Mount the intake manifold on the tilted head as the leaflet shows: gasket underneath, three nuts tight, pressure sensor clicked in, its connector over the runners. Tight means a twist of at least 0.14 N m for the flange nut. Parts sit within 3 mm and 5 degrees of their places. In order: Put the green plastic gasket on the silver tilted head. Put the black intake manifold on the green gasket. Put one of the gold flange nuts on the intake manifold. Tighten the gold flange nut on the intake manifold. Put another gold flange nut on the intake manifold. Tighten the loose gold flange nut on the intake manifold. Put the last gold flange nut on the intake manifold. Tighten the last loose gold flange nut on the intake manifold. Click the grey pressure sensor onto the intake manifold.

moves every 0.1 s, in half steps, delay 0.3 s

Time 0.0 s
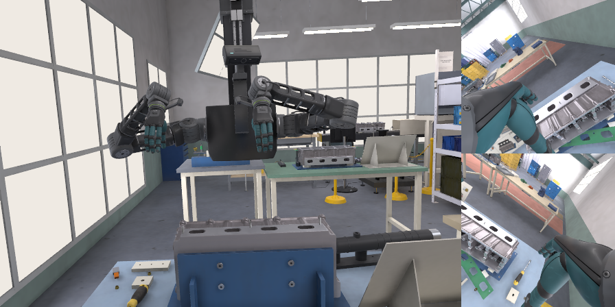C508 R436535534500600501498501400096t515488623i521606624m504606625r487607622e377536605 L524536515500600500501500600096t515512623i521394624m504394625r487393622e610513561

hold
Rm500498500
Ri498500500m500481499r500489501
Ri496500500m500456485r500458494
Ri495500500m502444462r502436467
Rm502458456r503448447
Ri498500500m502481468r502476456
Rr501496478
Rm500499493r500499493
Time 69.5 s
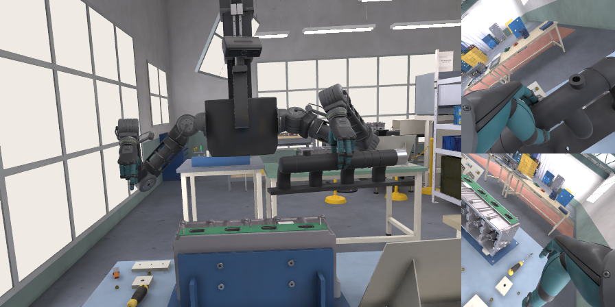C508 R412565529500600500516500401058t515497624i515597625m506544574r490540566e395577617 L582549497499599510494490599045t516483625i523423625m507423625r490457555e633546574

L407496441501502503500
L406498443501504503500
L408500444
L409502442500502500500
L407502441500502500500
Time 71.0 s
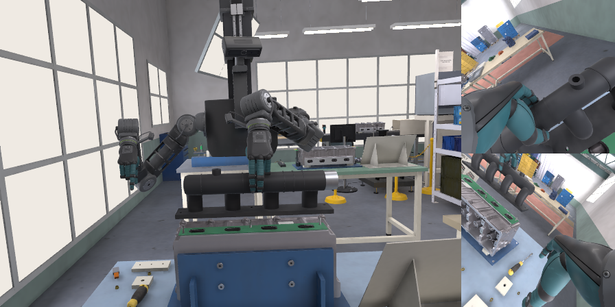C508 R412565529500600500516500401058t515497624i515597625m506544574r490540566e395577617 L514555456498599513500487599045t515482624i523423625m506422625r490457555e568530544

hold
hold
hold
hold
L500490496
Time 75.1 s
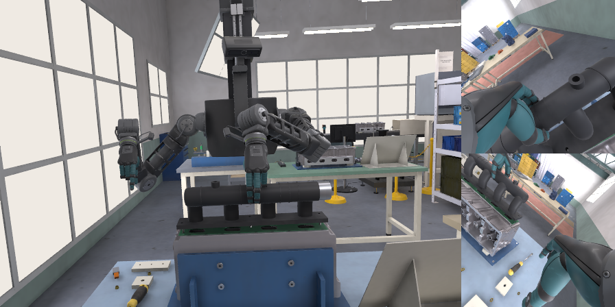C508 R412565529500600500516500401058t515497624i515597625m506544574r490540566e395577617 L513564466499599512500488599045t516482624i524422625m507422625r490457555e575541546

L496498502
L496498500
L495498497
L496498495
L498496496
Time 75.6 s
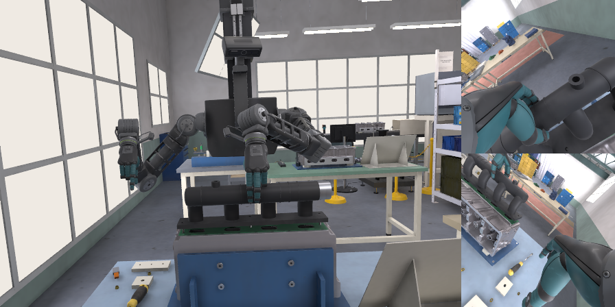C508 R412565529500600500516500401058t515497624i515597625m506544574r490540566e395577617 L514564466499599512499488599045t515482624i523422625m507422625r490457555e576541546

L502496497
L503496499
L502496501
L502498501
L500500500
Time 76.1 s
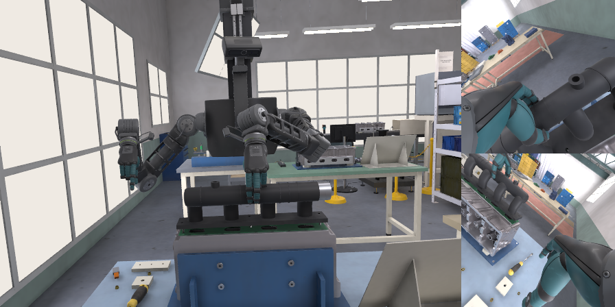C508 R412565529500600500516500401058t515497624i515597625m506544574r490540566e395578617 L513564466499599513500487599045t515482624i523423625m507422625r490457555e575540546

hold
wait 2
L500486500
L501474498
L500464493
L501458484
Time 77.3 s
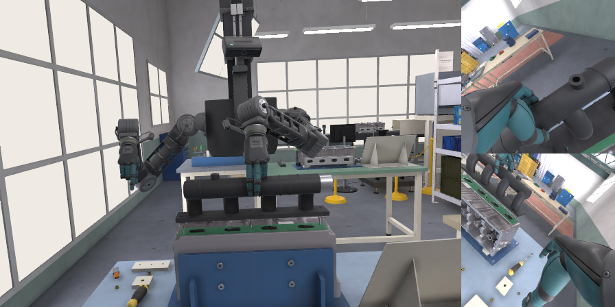C508 R412565529500600500516500401058t515497624i515597625m506544574r490540566e395577617 L514558462499599512499488599045t515482624i524422625m507422625r490457555e573536545

L500488488
L501494498
hold
hold
hold
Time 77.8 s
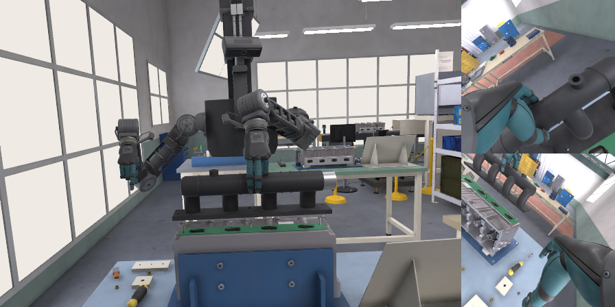C508 R412565529500600500516500401058t515497624i515597625m506544574r490540566e395577617 L513554455499599513499487599045t516482624i524422625m507422625r490457555e566528544

L500502519500502500500
L500512540500504500500e544538505
L502520553500504500500e550548508
L501518546500504500500e538538508
L499516528e525526509
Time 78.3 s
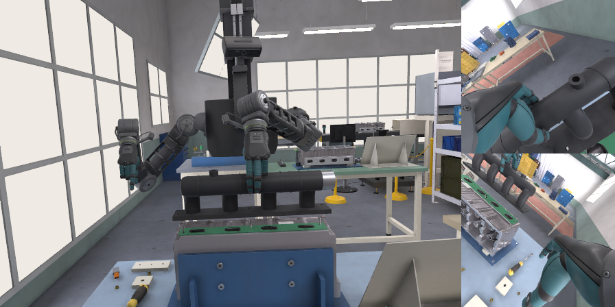C508 R412565529500600500516500401058t515497624i515597625m506544574r490540566e395577617 L513555458499599512500488599045t516482624i523422625m507422625r490457555e568530544

L500516512e510514504
Le503504502
L501498498
L500492496502500501500t502464489m499517495
hold
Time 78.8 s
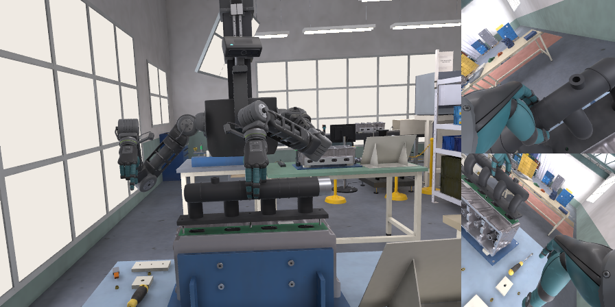C508 R412565529500600500516500401058t515497624i515597625m506544574r490540566e395577617 L513562467500599511502489599045t516482624i523422625m507422625r490457555e576540545

hold
hold
L498494499501502498500
L498498499
L499502497
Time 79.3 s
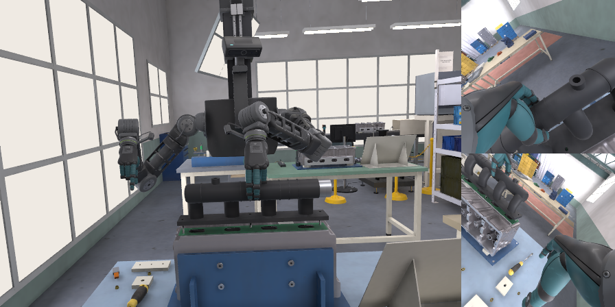C508 R412565529500600500516500401058t515497624i515597625m506544574r490540566e395578617 L513562467499599512502488599045t515482625i523423625m506422625r490457555e576540546

L501506498503500499500
L501506498
L498504499
L499502497
hold
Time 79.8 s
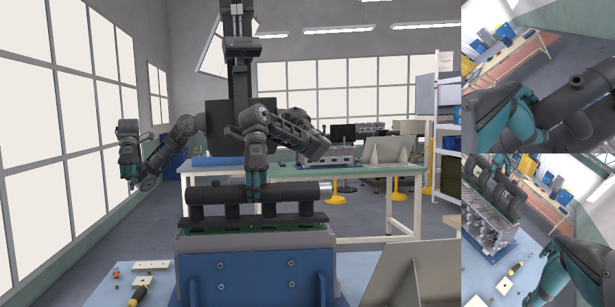C508 R412565529500600500516500401058t515497624i515597625m506544574r490540566e395577617 L514564467500599513503487599045t515482625i523423625m506422625r490457555e576540546

hold
hold
hold
L498500499
L498508499
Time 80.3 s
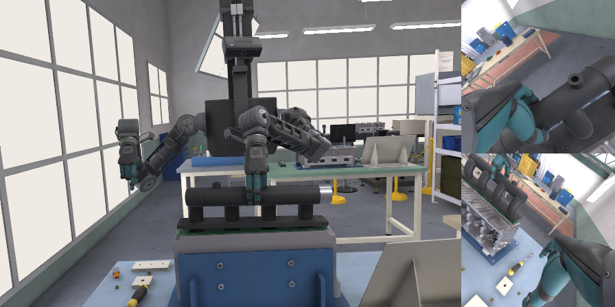C508 R412566529500600500516500401058t515497624i515597625m506544574r490540566e395578617 L514566467500599513502487599045t515482625i523423625m506422625r490457555e576541546

L497514501
L500510500
L501502498
hold
hold
hold
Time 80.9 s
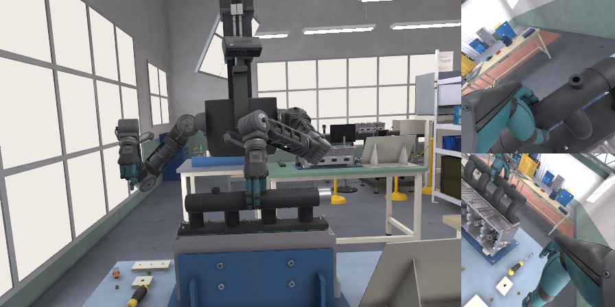C508 R412565529500600500516500401058t515497624i515597625m506544574r490540566e395578617 L513569467500599513502487599045t515482625i523422625m506422625r490457555e576543546

hold
L498494499
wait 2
L498502499500500500500t501481496i500510499m500508498
Lt501500500i500501500m500501500
L500500500t500502500i500498500m500498500
Lt500504500i500496500m500496500
Lt500511499i500489500m500489500r500501503
Lt500520499i500480500m500480500r500501505
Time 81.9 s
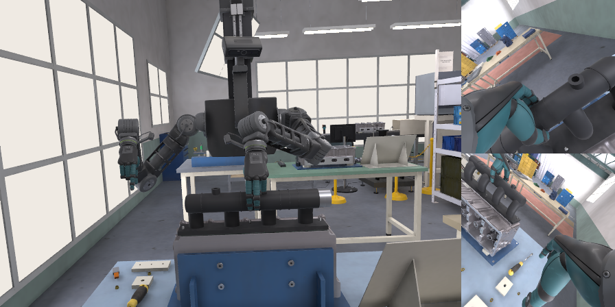C508 R412565529500600500516500401058t515497624i515597625m506544574r490540566e395577617 L513569466500599512502488599046t515484625i523422626m506422625r490457555e576543547

Lt500515500i500487500m500487500r500501505
Lt500507500i500495499m500495500r500501505
Lr500501505
Lt500498500r500501504
Lr500501503
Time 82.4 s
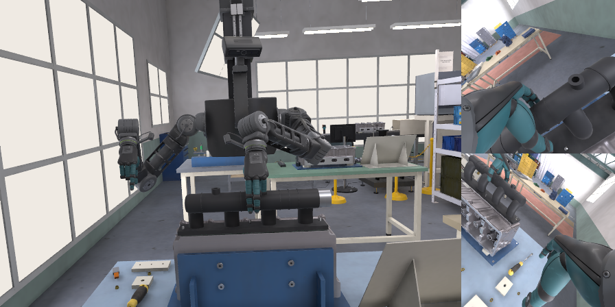C508 R412565529500600500516500401058t515497624i515597625m506544574r490540566e395578617 L513569467500599512502488599083t515502624i523404626m506404626r490458560e576543546

Lr500501502
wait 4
L499502502
hold
hold
L502502501r500500501
Rt500499500i500501500
Rt500496500i500504500
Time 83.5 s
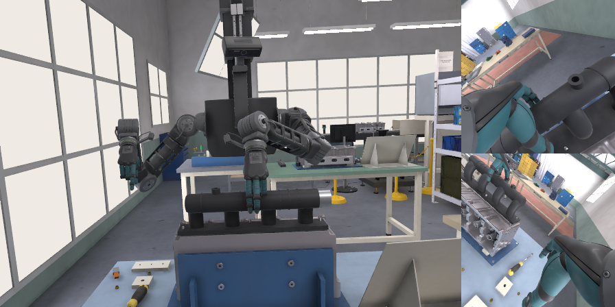C508 R412565529500600500516500401058t515497624i515597625m506544574r490540566e395578617 L513569467500599512502488599081t515501624i523405625m506405626r490460566e576543546

Rt500493499i500507499
Rt500492499i500507498
hold
hold
hold
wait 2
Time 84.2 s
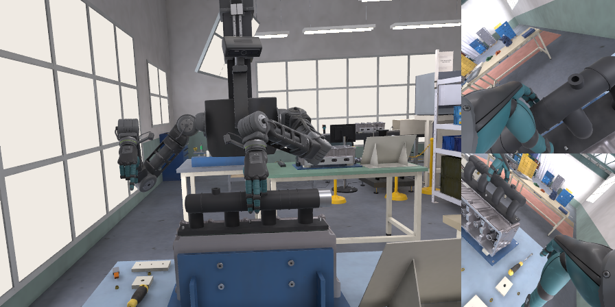C508 R412565529500600500516500401070t515488623i515602625m506544574r490540566e395578617 L513569467501599512502488599081t515501624i523405625m506405626r490460566e576543546

Lr499500500
R498506499t500511502i500494501 L500498500
R487542494502498494500t500516501i500488501 L500474500
R477580488501498487500t500515499i500490500 L500446504
R471602486502496482500t500511494 L502434520r501500500
R471604486501496484500t501510487i500494490 L502438542e523484498
R469602485502496485500t501511484i500490483 L502446568e549476498
R469602485502498485500t501510487i501490483 L507454585500500500500e567470500
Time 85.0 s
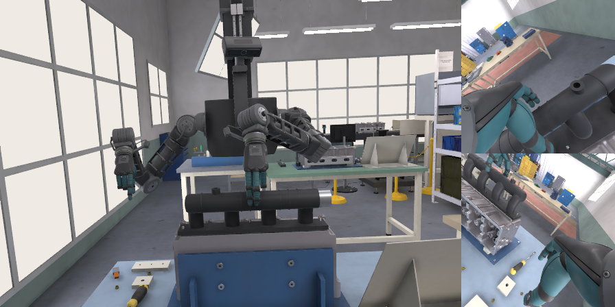C508 R409576527507600501517500402048t515504624i515590626m506544574r490540566e398581621 L513562467500599513502487599080t515501624i523405625m506405626r489460566e576541546

R472604484501498484500t501513493i501491490 L525464587500502500500e568484505
R471604486501498484500t501510498i502489497 L541468581
R471602486502496485500t501509500i501489500 L564476567500502500500
R470600483501496487500t500498500i500499499 L583482553500504500500
R470602483501498487500t500497500i501496500 L598486544498506499500
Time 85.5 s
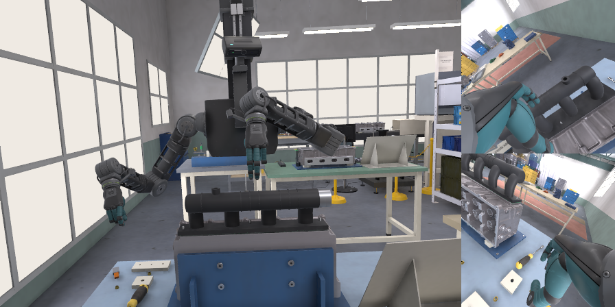C508 R402604524522598503520498402024t517521606i516576608m506544574r490540566e405586626 L517550486500599511503489599080t515501624i523405625m506405626r490460566e588536546

R472604484501498484500t500498500 L605488541497506501500
R469602485501496484500t500503500i500496500 L606488539497504501500
R472594484501496487500t500504500 L604492538498504499500e594502557
R482560491t500501500i500499500 L601498538498504499500
R495522497501500498500t500502499i501497499m500500498r500501498 L601506538497504501500
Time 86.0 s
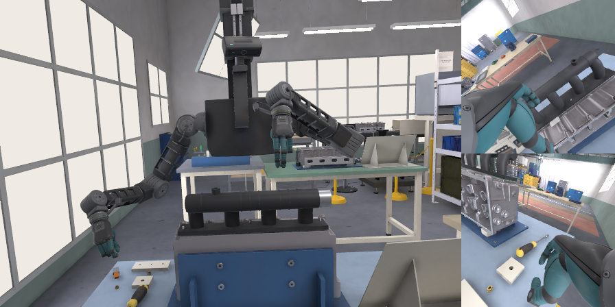C508 R394631520536593506523497403017t517523607i518567608m506544574r490540566e408588621 L540545499500600508507492599080t515501624i523405625m506405626r490460566e610540554

Rt500500499i500499500m500500501r500501500 L601514538497506501500
R499500502t500503499i500497499m500500498r500500498 L601522538
Rt500501501i499502501m500500501r500500501 L598530536498504499500
L598536536497504501500
Rr500500502 L597542538497504501500
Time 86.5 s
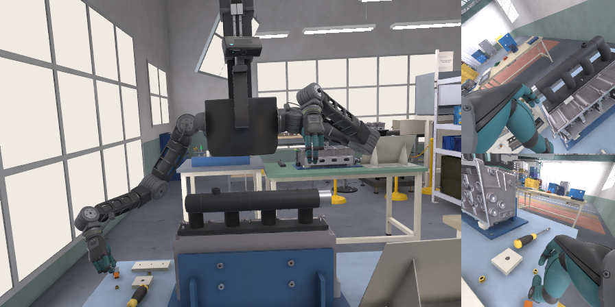C508 R392641519540591507524497403012t517527606i518565607m506543574r490541565e408587614 L567546509500600505512495599080t515501624i523405625m506405626r490460566e634541572

L595544537497504501500
L592546535497506501500
L592544535497506501500e519348626
L592544535497504501500
L590542534496502502500
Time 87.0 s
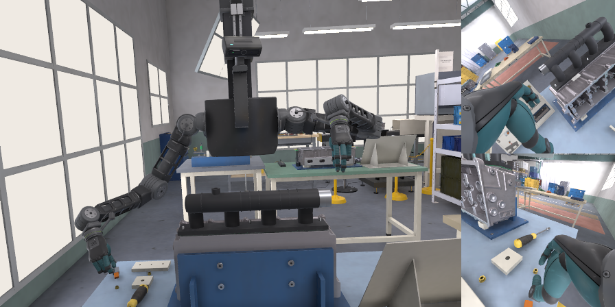C508 R392641519540591507524497403012t517528607i517566608m506543574r490540566e408587614 L592557519500600502515498599080t515501624i523405625m506405626r490460566e653530605

L561530523
L525510509
hold
hold
R506516490 L500500500
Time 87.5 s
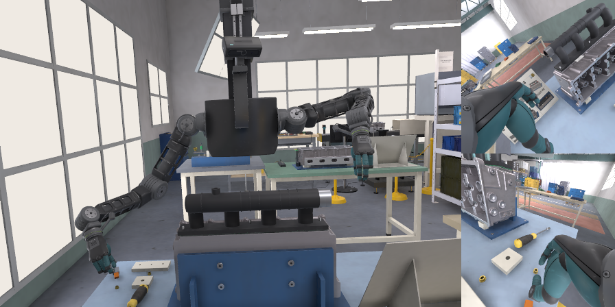C508 R392641519540591507524497403012t517528607i517566608m506543574r490540566e408587614 L612566526500600500518500598080t515501624i523405625m506405626r490460566e654499630

R514532478
R518540471
R517538473
R512534481
R508526488
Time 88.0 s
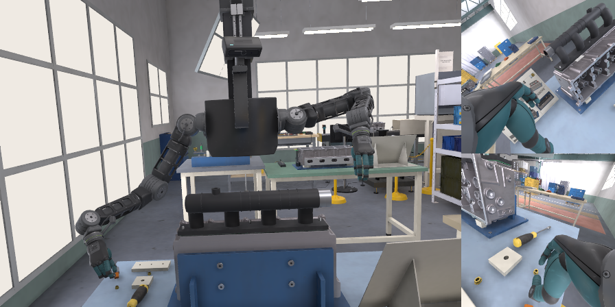C508 R393645516540591507524497403012t517528607i517566608m506543574r490540566e409587611 L612566526500600500518500598080t515501624i523405625m506405626r490460566e654498630

R502520494
R499516497
R500514500
R500512500
hold
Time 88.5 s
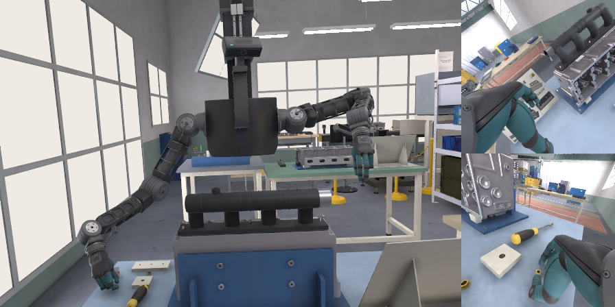C508 R395653512540591507524497403012t517528607i517566608m506543574r490540566e411587605 L612566526500600500518500598080t515501624i523405625m506405626r490460566e654498630

hold
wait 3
Rt500505500i501495500
hold
Ri501494500
Ri501494500
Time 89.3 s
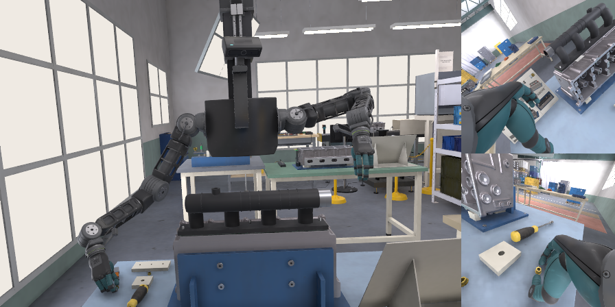C508 R395654512540592507524497403012t518528607i517566608m506543574r490540566e411587604 L612566526500600500518500598080t515501624i523405625m506405626r490460566e654498630

Ri501495500
Rt499497500i500494500
Ri500494500
Ri500494499
Rt500502500i500499499r500500499
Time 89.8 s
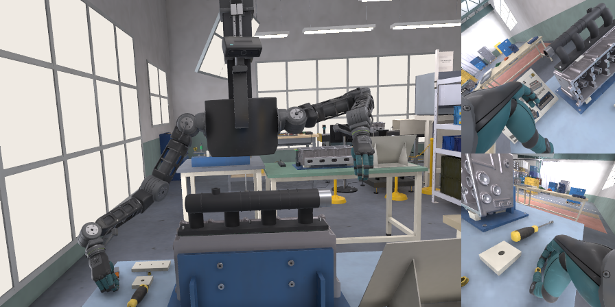C508 R395654512540592507524497403003t518533606i519557608m506543574r490540566e411587604 L612566526500600500518500598080t515501624i523405625m506405626r490460566e654498630

Rt501505499i501499498m500500498r500500497
Rm500500497
Rt500503499i501496498r500500497
Ri500497499m500500497r500500497
Rm500500497
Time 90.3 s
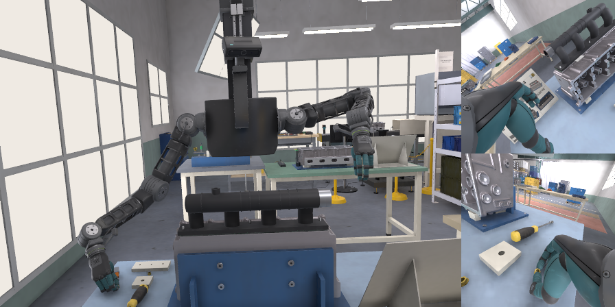C508 R395654512540592507524497403001t518533606i519555608m506544573r490541564e411587604 L612566526500600500518500598080t515501624i523405625m506405626r490460566e654498630

Rr500501498
Rt500500499i500498499m500500499r500501500
Rt501500500i501500500m500500502r500500501
Rt500498500i500502500
Rt500496500i500505500
Rt500493502i499509500m500500501r500500502
Rt499495501m500500502r500500503
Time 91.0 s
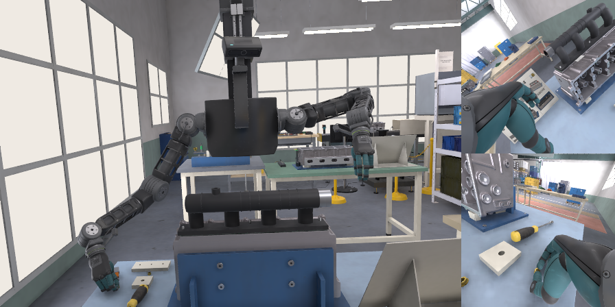C508 R395654512540592507524497403001t518533606i519555608m506543569r490541561e411587604 L612566526500600500518500598080t515501624i523405625m506405626r490460566e654498630

Rt499496501i499504500m500500503
Rt498498500r500499502
hold
R500498500m500500501r500500501
R502498501t499499500
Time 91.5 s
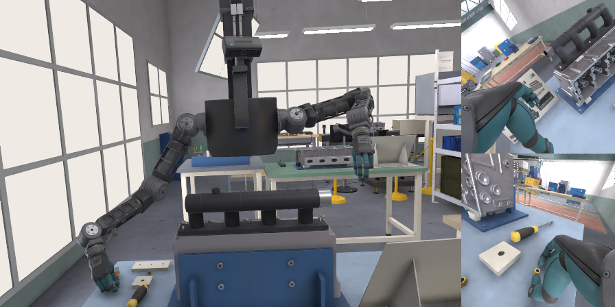C508 R395654512540592507524497403011t518527607i518564608m506543573r490541565e411587604 L612566526500600500518500598080t515501624i523405625m506405626r490460566e654498630

R505498503
R506500502t501503500
R504502500t501504500
R501504498
hold
Rt500504500i501494500
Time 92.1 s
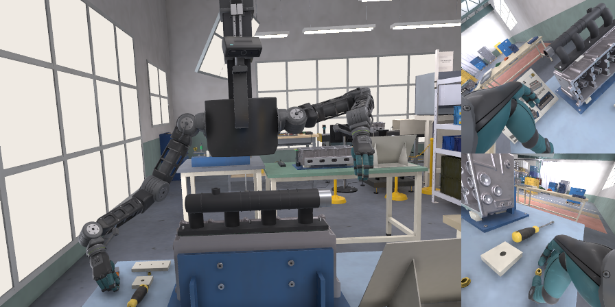C508 R396654512540592507524497403012t517527607i518564608m506543574r490540566e412587605 L612566526500600500518500598080t515501624i523405625m506405626r490460566e654498630

hold
Ri500494499
Rt499502500i500494499
Rt499502500i500495500
Rt499499499i500499499
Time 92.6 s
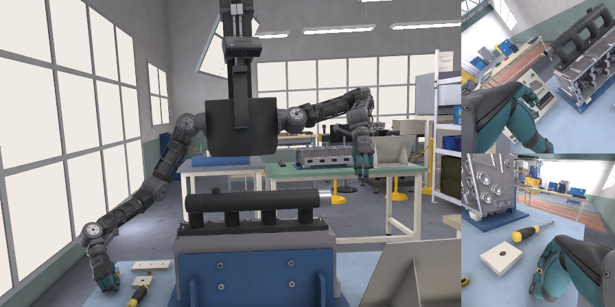C508 R396654512540592507524497403004t518532606i519560608m506543574r490540566e412587605 L612566526500600500518500598080t515501624i523405625m506405626r490460566e654498630

Rt500502498i501497497m500500498r500500499
Rm500500497r500500497
Rt500501500i500498499m500500497
Ri500498499m500500497r500500497
Rm500500497r500500497
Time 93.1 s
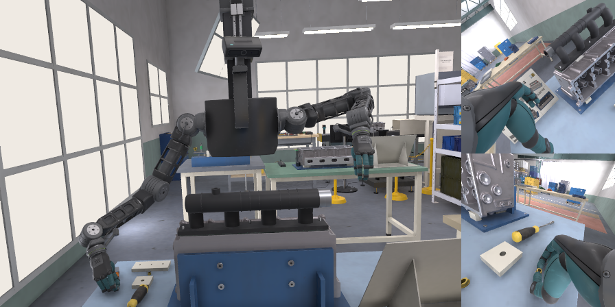C508 R396655512540592507524497403003t518533606i518557608m506543574r490540566e412587605 L612566526500600500518500598080t515501624i523405625m506405626r490460566e654498630

Rr500501498
Rt500502499i501497499
R502494501
R502484501
R502460504
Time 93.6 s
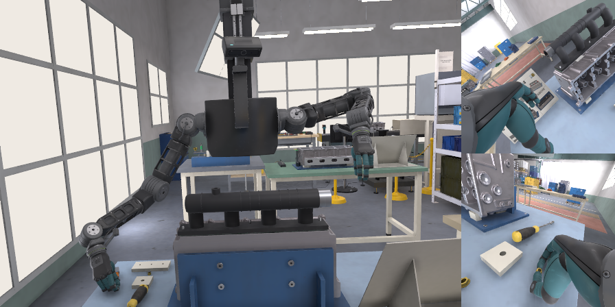C508 R396655512540592507524497403002t518533606i518557608m507544569r490541561e412587605 L612566526500600500518500598080t515501624i523405625m506405626r490460566e654498630

R505430510
R521414508
R544416495501502498500
R562420480i500496498m500500499r500500499e517510511
R570422476t500502499i500495498m500501498
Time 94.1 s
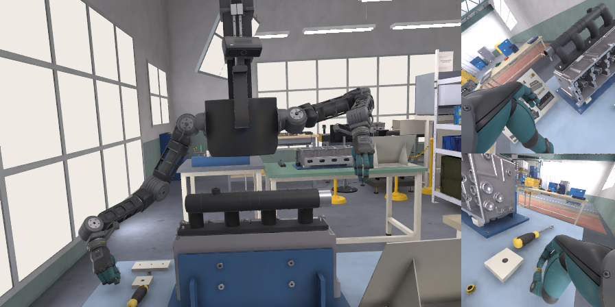C508 R397646513539592507524497403002t518534606i519557608m507543569r490541561e411588609 L612566526500600500518500598080t515501624i523405625m506405626r490460566e654498630

R571422474498502499500t500503498r500501498
R569424473i501495497m500500497r500501498
R571424474500502500500t500504498i501494497m500500497r500501497
R571424474
R571422474m500501498r500501498
